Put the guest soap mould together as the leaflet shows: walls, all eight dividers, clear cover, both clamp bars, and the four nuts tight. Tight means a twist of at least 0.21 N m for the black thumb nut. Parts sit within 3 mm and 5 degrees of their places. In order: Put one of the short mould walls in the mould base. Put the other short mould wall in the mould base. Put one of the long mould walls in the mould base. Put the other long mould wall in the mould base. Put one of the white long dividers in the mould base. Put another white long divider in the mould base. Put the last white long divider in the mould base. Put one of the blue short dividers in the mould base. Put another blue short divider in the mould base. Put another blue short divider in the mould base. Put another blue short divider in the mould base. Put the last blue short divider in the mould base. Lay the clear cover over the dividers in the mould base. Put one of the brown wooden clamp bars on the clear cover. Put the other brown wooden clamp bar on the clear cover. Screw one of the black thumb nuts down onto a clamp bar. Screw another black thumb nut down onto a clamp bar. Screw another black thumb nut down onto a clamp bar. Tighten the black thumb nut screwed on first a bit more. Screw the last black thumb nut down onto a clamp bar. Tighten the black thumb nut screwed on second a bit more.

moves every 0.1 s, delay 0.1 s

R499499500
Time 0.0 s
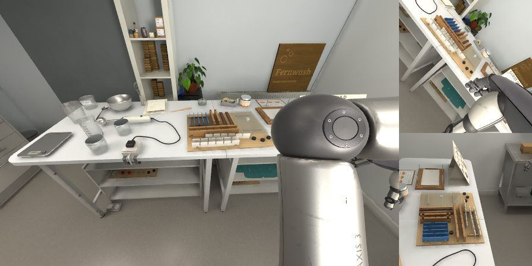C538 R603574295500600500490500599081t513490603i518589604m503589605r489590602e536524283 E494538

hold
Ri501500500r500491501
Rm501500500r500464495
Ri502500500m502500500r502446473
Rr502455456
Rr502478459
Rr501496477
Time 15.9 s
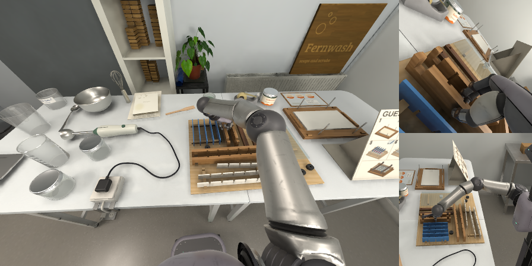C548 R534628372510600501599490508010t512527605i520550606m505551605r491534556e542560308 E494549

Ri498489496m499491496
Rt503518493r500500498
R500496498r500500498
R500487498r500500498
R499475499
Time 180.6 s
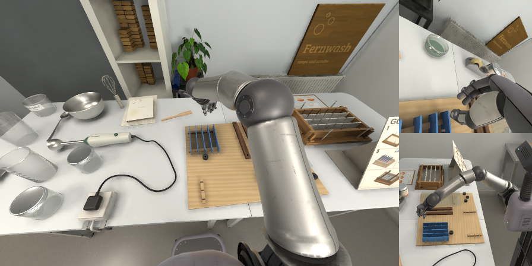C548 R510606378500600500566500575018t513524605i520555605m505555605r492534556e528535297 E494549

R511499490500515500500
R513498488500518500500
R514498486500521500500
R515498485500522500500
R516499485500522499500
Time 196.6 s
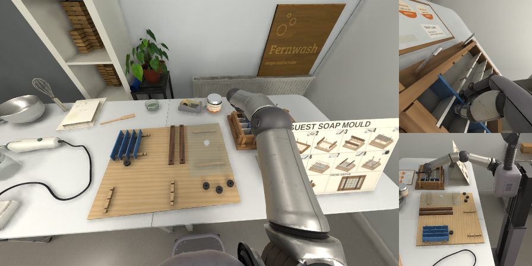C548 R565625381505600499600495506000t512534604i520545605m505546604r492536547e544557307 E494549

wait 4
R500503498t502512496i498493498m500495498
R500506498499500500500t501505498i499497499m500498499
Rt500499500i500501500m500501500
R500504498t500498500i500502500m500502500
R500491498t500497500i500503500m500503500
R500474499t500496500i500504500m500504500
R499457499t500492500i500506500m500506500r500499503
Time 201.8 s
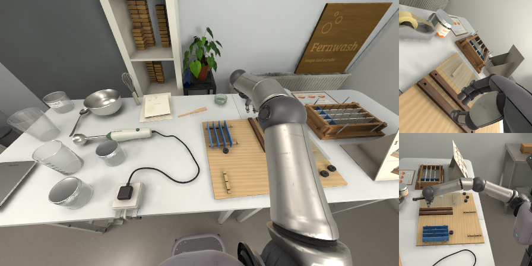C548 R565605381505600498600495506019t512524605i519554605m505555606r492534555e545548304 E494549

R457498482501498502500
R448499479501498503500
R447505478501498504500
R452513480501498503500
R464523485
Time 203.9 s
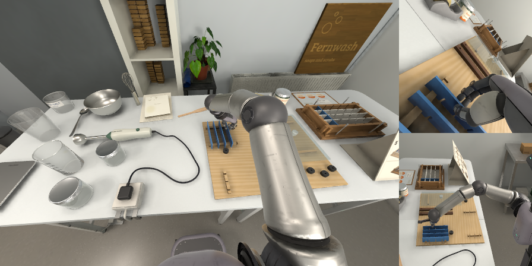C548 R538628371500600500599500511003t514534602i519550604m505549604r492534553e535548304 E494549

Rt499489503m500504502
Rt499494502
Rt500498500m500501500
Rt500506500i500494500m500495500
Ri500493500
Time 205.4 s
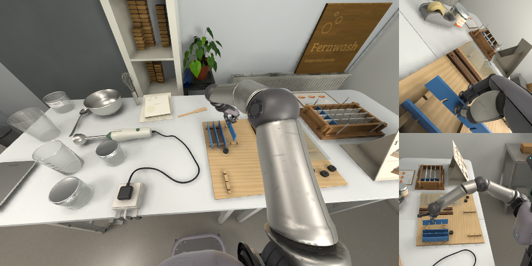C548 R537613371500600500599500511000t512533604i520545606m506546605r492534553e537541301 E494549

R473458475r500500498
R463474464500502499500
R458487460500502499500t502514495r500500498
R462496463
R469498471499502500500
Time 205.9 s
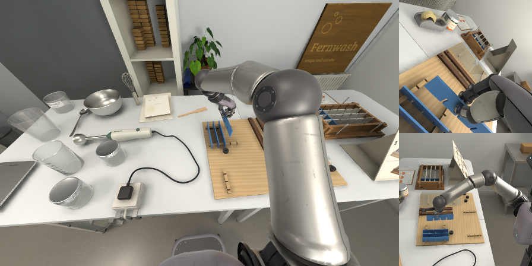C548 R527598361500600500600500509000t512533604i520544606m505546605r492534550e533529293 E494549

R482498482m499493497r500501498
R491499491
hold
hold
Rr500501499
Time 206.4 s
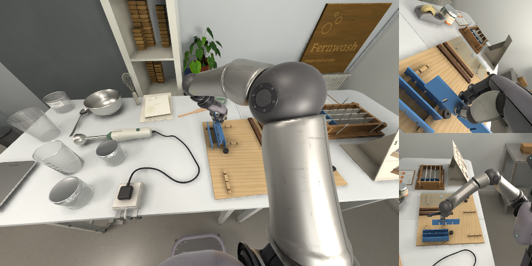C548 R519598354500600499600500507000t512533604i520544606m505545605r492535548e530526290 E494549

hold
hold
hold
R500500500
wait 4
B500498500
B500494500
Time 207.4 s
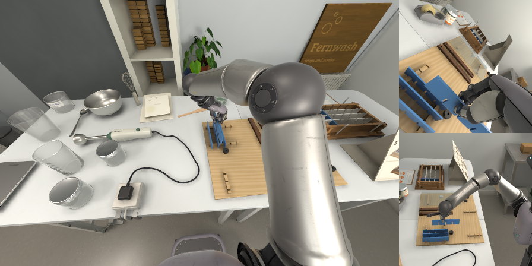C548 R519598354500600499600500507000t512533604i520544606m505545605r492536547e530526290 E494549

B501487500
B501479500
B501472500
B501465500
B502459500
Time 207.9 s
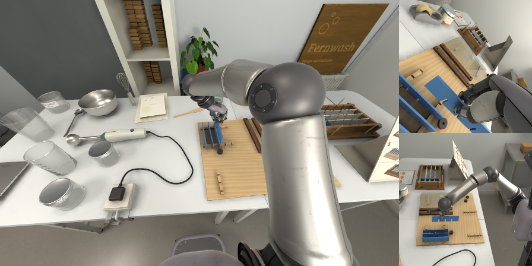C548 R519598354500600499600500507000t512533604i520544606m505545605r492536547e529526290 E494549

B502452500
B502447500
B502442500
B502437500
B502433500
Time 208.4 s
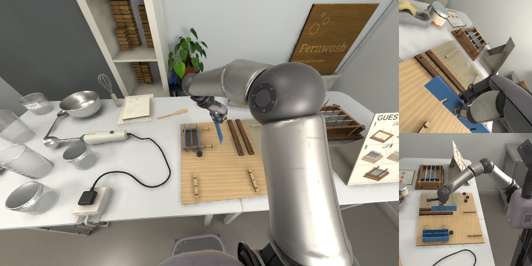C548 R519598354500600499600500507000t512533604i520544606m505545605r492536547e527526290 E494549

B502430500
B503427500
R500499499 B503425500
B503424500
B503423500
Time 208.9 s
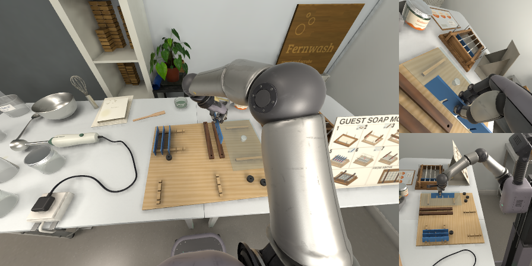C548 R519598354500600499600500507000t512533604i520544606m505545605r492536547e526526290 E494549

B503423500
B503424500
B503425500
B503427500
B502430500
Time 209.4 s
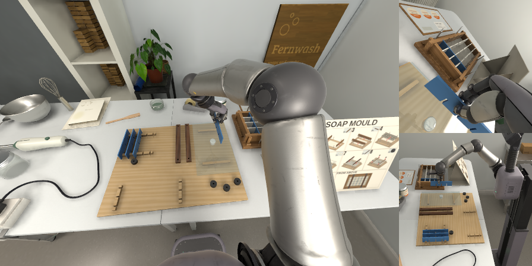C548 R519598354500600499600500507000t512533604i520544606m505545605r492536547e526526290 E494549

B502434500
B502438500
B502443500
B502448500
B502453500
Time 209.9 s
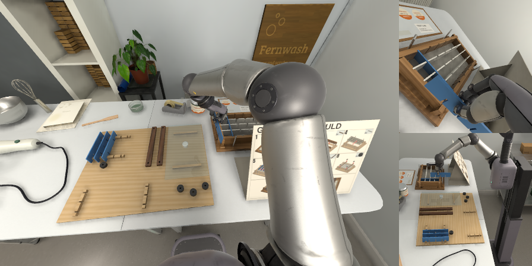C548 R519598354500600499600500507000t512533604i520544606m505545605r492536547e527526290 E494549

B502459500
B501466500
B501474500
B501481500
B501488500
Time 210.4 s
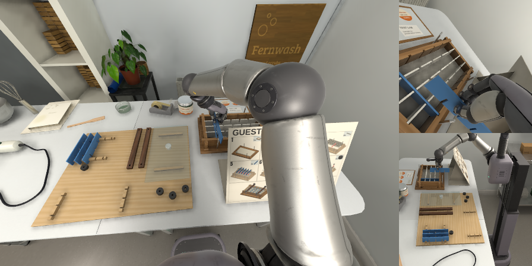C548 R519598354500600499600500507000t512533604i520544606m505545605r492536547e528526290 E494549

B501494500
B508494500
B520487500
B534478500
B542473500
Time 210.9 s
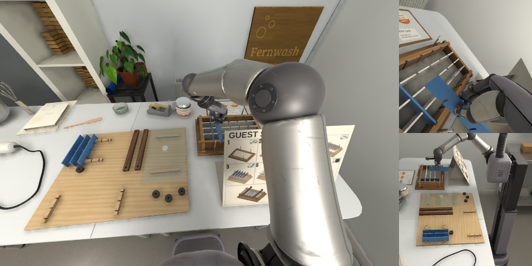C548 R519597355501600500600499507000t512533604i520544606m505545605r492536547e531526291 E494549

B543473500
B536477500
B523485500
hold
hold
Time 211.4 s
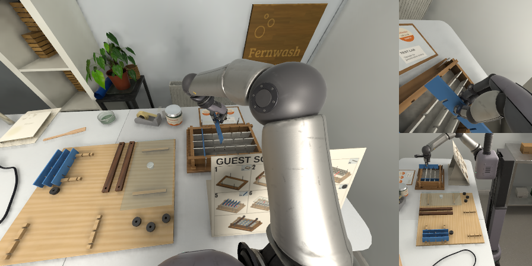C549 R519598353500600499600500507000t512533604i520544606m505545605r492536547e529526287 E494549

hold
hold
R501502504500500500500
R501501502
hold
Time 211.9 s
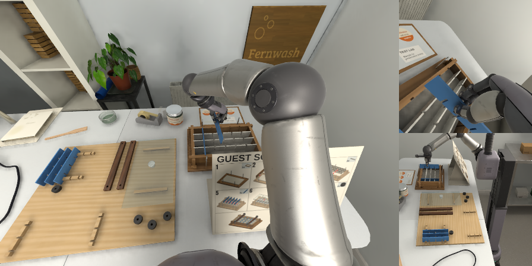C548 R519598354500600499600500507000t512533604i520544606m505545605r492536547e530526290 E494549

hold
hold
hold
hold
R493502498500501500500
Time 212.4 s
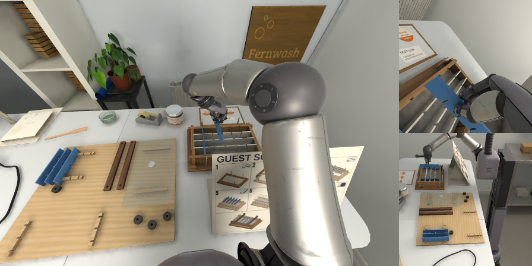C548 R519598354500600500600500507000t512533604i520544606m505545605r492536547e530526290 E494549

R488506496
R487515496
R492523497
R496526498
R499523499
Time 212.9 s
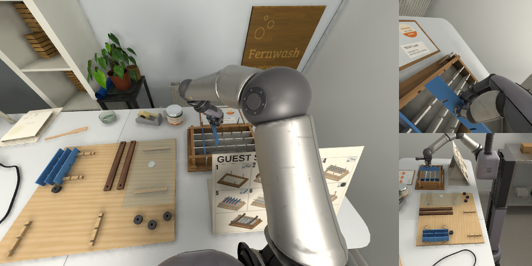C548 R516602353500600500600500506000t512533604i520544606m505545605r492536547e528528292 E494549

R500514499
R500506499
hold
hold
R500503499499502499500
R500507499498503497500
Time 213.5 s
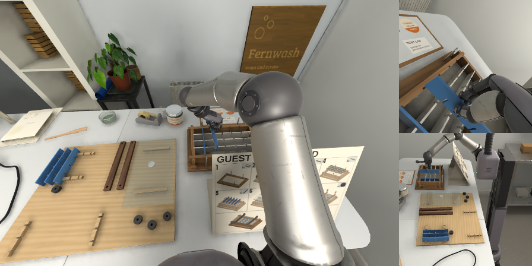C548 R516608353500600500600500506000t512533604i520544606m505545605r492536547e527530293 E494549

R501510498497503496500
R501511498497503495500
R502511498498503496500
R502510498498503496500
R501509499
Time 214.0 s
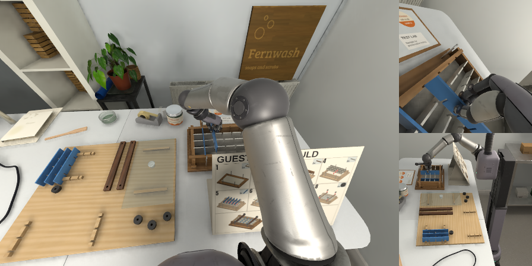C548 R516612353505600496600495502000t512533604i520544606m505545605r492536547e525534296 E494549

R500508500
R500506500
R500503500502500500500
hold
R499500499503500500500
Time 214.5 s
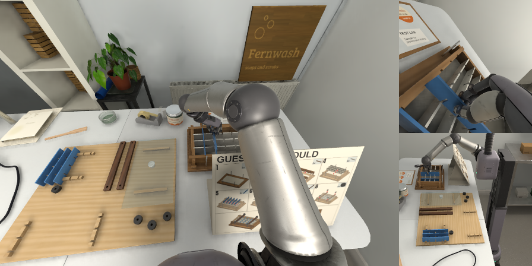C548 R517616353507600495600493501000t512533604i520544606m505545605r492536547e524537297 E494549

R499501499
R499501498503500500500
R500502498
R500502498502500500500
hold
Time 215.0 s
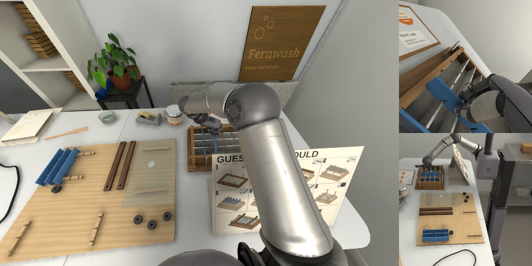C548 R517617353507600499600493500000t512533604i520544606m505545605r492536547e524536297 E494549

R499501499
hold
hold
hold
R500505499
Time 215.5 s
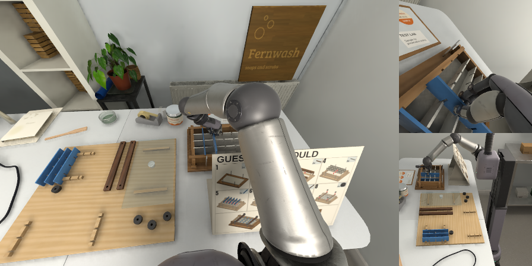C548 R517617353507600499600493500000t512533604i520544606m505545605r492536547e524536297 E494549

R500510499
R501515499499500500500e496507503
R501516499
R501516499
R500514499499499500500
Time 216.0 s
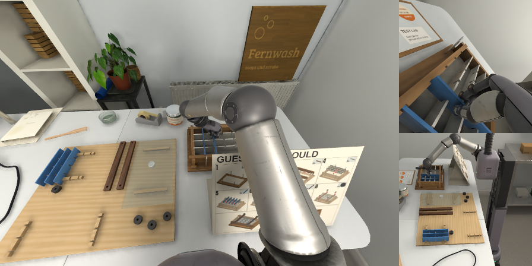C548 R517622353507600499600493500000t512533604i520544606m505545605r492536547e523539298 E494549

R500509499
hold
hold
hold
R500503499499500500500
R500505499
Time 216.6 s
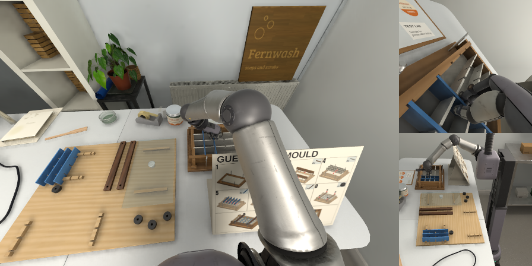C548 R517625353507600498600493501000t512533604i520544605m505545605r492536547e523541299 E494549

R500505499498501500500
hold
hold
hold
R500500500500500500500i498492497m500495498
hold
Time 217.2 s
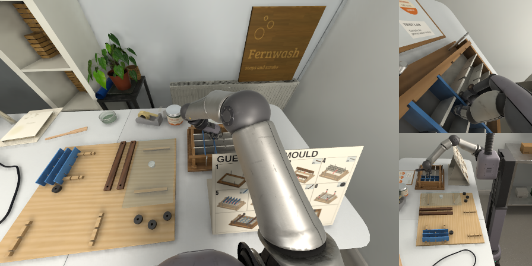C548 R517625353507600497600493500000t512533604i520544605m505545605r492536547e523541300 E494549

hold
hold
R500500500
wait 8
R500503499t502508497i499495498m500497498
R500505498t500501500i500499500m500499500
R500506498t500499500i500501500m500501500
R500503499t500498500i500503500m500503500
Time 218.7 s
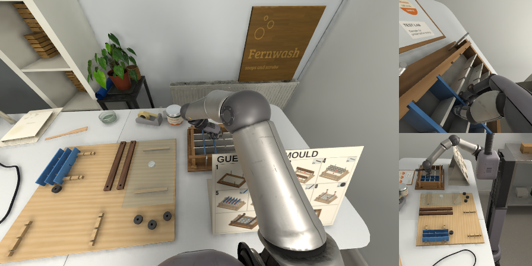C548 R517625353507600497600493500000t512532604i520544606m505545605r492536547e523541299 E494549

R500492499t500497500i500505500m500504500
R500478499t500493500i500510500m500507500r500499502
R499464499t501492500m500507500r500499504
R499457500t501495500r500498506
R496456503500499502500t501499500r500498505
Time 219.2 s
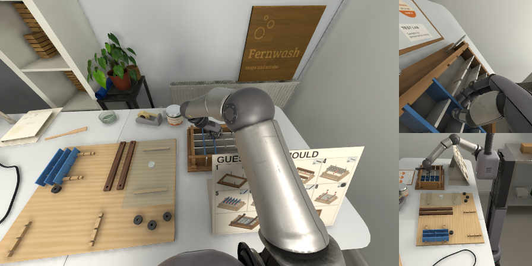C548 R517621353507600497600493501014t512525605i520552606m505552605r492535548e523539298 E494549

R493460508501498504500r500499504
R489471512502496505500r500500503
R489483514503496505500
R491493510502497504500
hold
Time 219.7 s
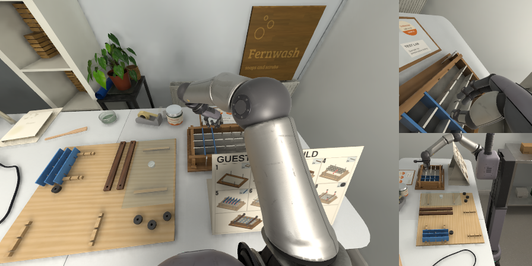C548 R514606356502600499600498504018t513524605i520555606m505555605r492534555e526533295 E494549

hold
hold
hold
B497502500
B487509500
B474519500
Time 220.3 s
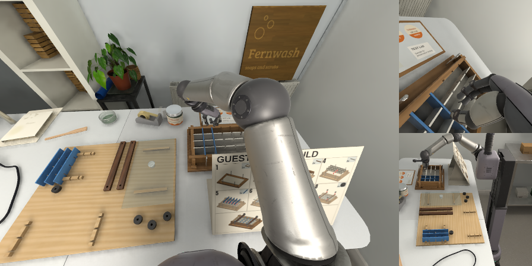C548 R513606358500600499600500505018t513524605i520555606m505555605r492534555e526534295 E494549

B462528500
B456532500
B455532500
B461528500
B472521500
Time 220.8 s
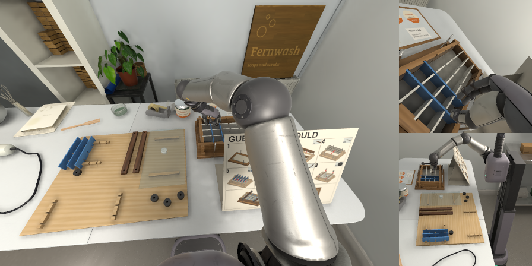C548 R513605358500600500600500505018t513524605i520555606m505555605r492534555e526534296 E494549

B486511500
B497506500
B501508500
B501517500
B501526500
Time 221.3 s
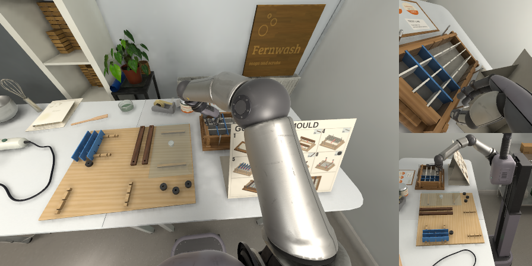C548 R513606358500600499600500505018t513524605i520555606m505555605r492534555e525534295 E494549

B501534500
B500542500
B500549500
B501555500
B501560500
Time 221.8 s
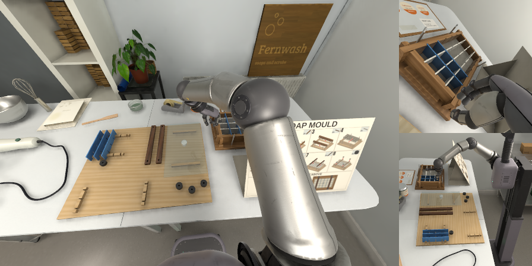C548 R513606358500600499600500505018t513524605i520555606m505555605r492534555e525534295 E494549

B501565500
B501569500
B502572500
B502574500
B502575500
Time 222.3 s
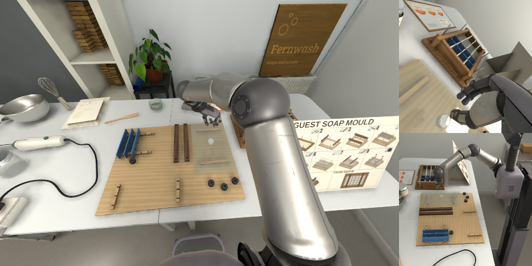C548 R513606358500600499600500505018t513524605i520555606m505555605r492534555e525534296 E494549

B501576500
B501576500
B501574500
B501571500
B501568500
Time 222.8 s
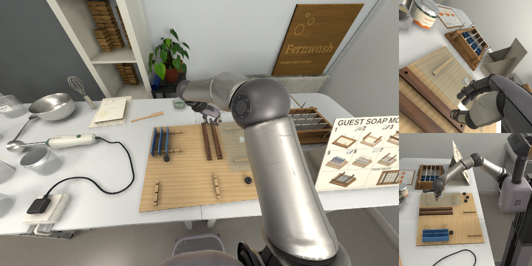C548 R513606358500600499600500505018t513524605i520555606m505555605r492534555e526534296 E494549

B501564500
B501559500
B501553500
B501547500
B501539500
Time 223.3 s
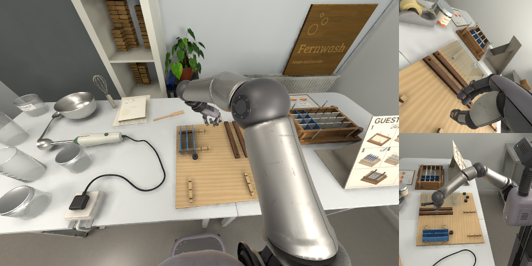C548 R513606358500600499600500505018t513524605i520555606m505555605r492534555e526534295 E494549

B501532500
B501524500
B500516500
B500507500
hold
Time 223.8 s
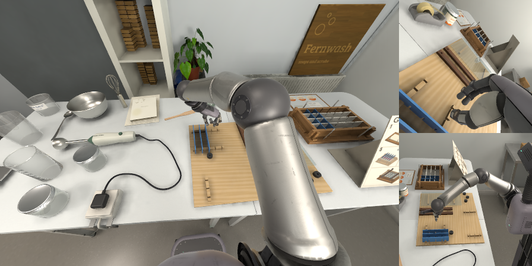C548 R514606358500600499600500505018t513524605i520555606m505555605r492534555e527534295 E494549

hold
hold
hold
hold
R499501508500499500500
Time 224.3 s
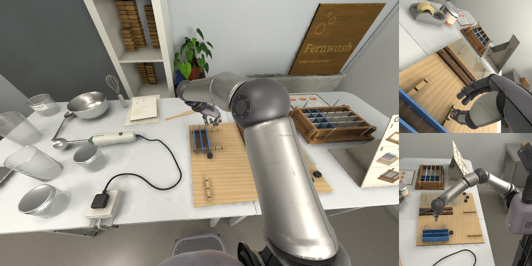C548 R513606358500600499600500505018t513524605i520555606m505555605r492534555e526534295 E494549

R500504516500498500500
R500512521500497500500
R500520518500497499500
R500527511
R500529504
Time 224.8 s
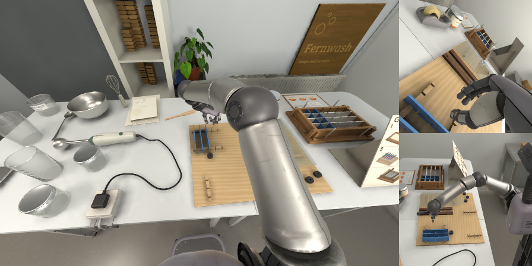C548 R513609364500600499600500508018t513524605i520555606m505555605r492534555e524540299 E494549

R499528500
R499523499
R499514499
hold
R500501499
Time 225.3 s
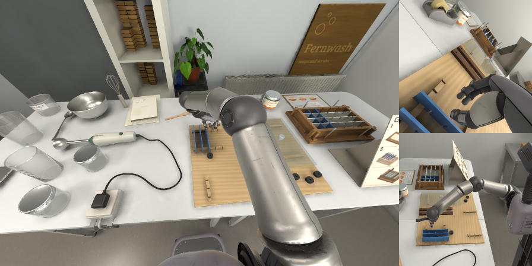C548 R513620365501600499600499509018t513524605i520555606m505555605r492534555e523546302 E494549

hold
hold
R493504496500499500500t500504499i499497499m500499499
R488508493t500508498i499495499m500497499r500500499
R488508493t500503499i500497499m500499500r500500501
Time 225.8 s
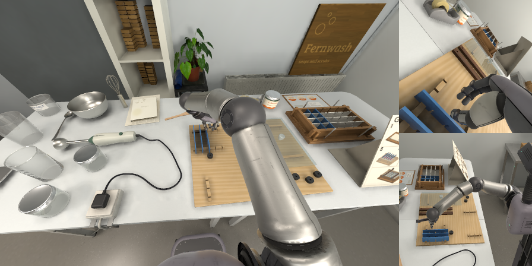C548 R512621365501600499600499509015t513526604i520554605m505554605r492534555e523547302 E494549

R493504495t500506498i500497499m500497499r500500499
R497501498500499501500t501509497i499495498m500495498r500500497
Rt501510497r500500497
R500499499
Rt499490503i501505502m500503502r500500503
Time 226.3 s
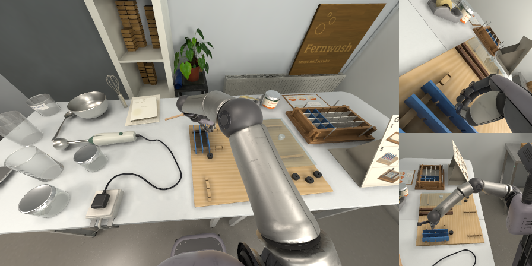C548 R510623364500600499599500510000t514537601i519547603m505548603r492534552e522547302 E494549

Ri501505502
R500500499t499490503
R500505499
R500511499
R500516499
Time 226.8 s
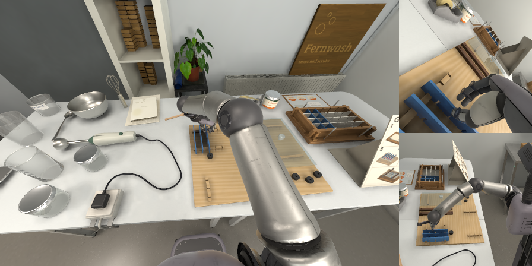C548 R510624364500600499599500510012t513527604i520552605m505552605r492534556e522547302 E494549

R499516499
R499511499
hold
hold
hold
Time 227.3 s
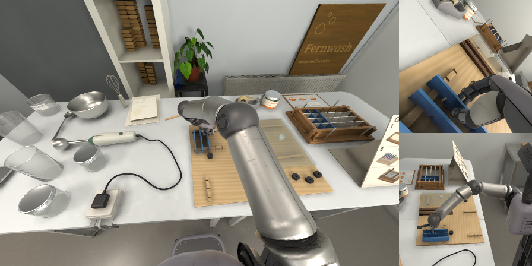C548 R510629363500600499599500510013t513527604i520552605m505552605r492534556e522551303 E494549

Rt500505500i500496500m500496500
hold
Rt500505500i500495500m500495500
Rt500505500i500495500m500495500
Rt500504500i500495500m500495500
Rt500501500i500495500m500497500
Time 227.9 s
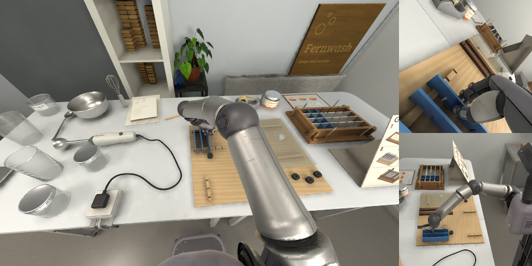C548 R510629363500600499599500510002t513532605i520547606m505546605r492534556e522551303 E494549

Rt500505498i499498499m500498499
Rt501511496i499497498m499497498r500500498
R500498499t502517493i498495497m499495496
R499489499t502515494r500500497
R499476499i499493497m500493496e498487495
